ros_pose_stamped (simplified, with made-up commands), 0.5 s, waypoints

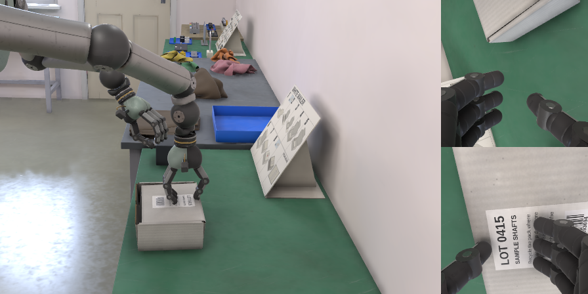R 589 5 94, 1 0 -100, -100 -6 -1, 42, tips 0 -33 144, 23 28 147, 0 27 146, -23 26 146. L 499 231 171, 57 -29 -77, -69 34 -64, 24, tips 0 22 145, 23 -20 146, 0 -20 147, -23 -20 147. Base. Camera 568 -1405 758, 8 93 -35, 100 -7 4
right_pose: {position: {x: 0.5889, y: 0.0054, z: 0.0941}, orientation: {x: -0.727, y: 0.687, z: -0.005, w: 0.002}}
right_gripper: {position: 0.0421}
right_thumb: {thumb_x: 0.0000, thumb_y: -0.0330, thumb_z: 0.1443}
right_index: {index_x: 0.0230, index_y: 0.0281, index_z: 0.1466}
right_middle: {middle_x: 0.0000, middle_y: 0.0269, middle_z: 0.1464}
right_ring: {ring_x: -0.0230, ring_y: 0.0265, ring_z: 0.1463}
left_pose: {position: {x: 0.4988, y: 0.2315, z: 0.1709}, orientation: {x: -0.494, y: 0.800, z: -0.291, w: 0.176}}
left_gripper: {position: 0.0243}
left_thumb: {thumb_x: 0.0000, thumb_y: 0.0221, thumb_z: 0.1450}
left_index: {index_x: 0.0230, index_y: -0.0197, index_z: 0.1464}
left_middle: {middle_x: 0.0000, middle_y: -0.0199, middle_z: 0.1469}
left_ring: {ring_x: -0.0230, ring_y: -0.0196, ring_z: 0.1465}
base: {forward: 0.0000, left: 0.0000, turn_left: 0.000}

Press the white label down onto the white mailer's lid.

right_pose: {position: {x: 0.5746, y: 0.0045, z: 0.0916}, orientation: {x: -0.726, y: 0.687, z: -0.008, w: 0.006}}
right_gripper: {position: 0.0897}
right_thumb: {thumb_x: 0.0000, thumb_y: -0.0519, thumb_z: 0.1450}
right_index: {index_x: 0.0230, index_y: 0.0558, index_z: 0.1454}
right_middle: {middle_x: 0.0000, middle_y: 0.0588, middle_z: 0.1453}
right_ring: {ring_x: -0.0230, ring_y: 0.0613, ring_z: 0.1443}
left_pose: {position: {x: 0.4990, y: 0.2317, z: 0.1706}, orientation: {x: -0.494, y: 0.800, z: -0.291, w: 0.176}}
left_gripper: {position: 0.0248}
left_thumb: {thumb_x: 0.0000, thumb_y: 0.0220, thumb_z: 0.1450}
left_index: {index_x: 0.0230, index_y: -0.0192, index_z: 0.1467}
left_middle: {middle_x: 0.0000, middle_y: -0.0200, middle_z: 0.1469}
left_ring: {ring_x: -0.0230, ring_y: -0.0197, ring_z: 0.1465}
